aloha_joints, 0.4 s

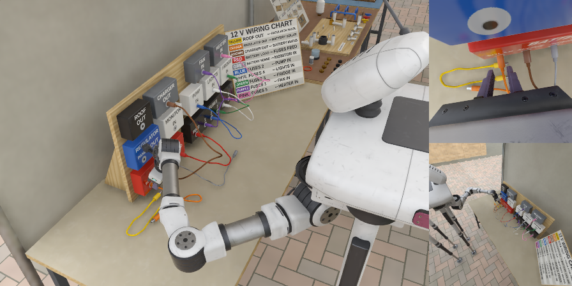R joints -52 83 84 108 111 79 121, 810 -40 92, 41 -11 -91, 3 -99 14, 28. Torso joints 658. Base. Camera 116 751 1051, 39 -69 -61, -88 -46 -4
[-0.904, 1.453, 1.468, 1.887, 1.932, 1.372, 2.105, 0.25, 0.658, 0.000, 0.000, 0.000]

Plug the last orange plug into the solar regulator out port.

[-0.935, 1.536, 1.415, 1.984, 1.853, 1.548, 1.840, 0.19, 0.658, 0.000, 0.000, 0.000]
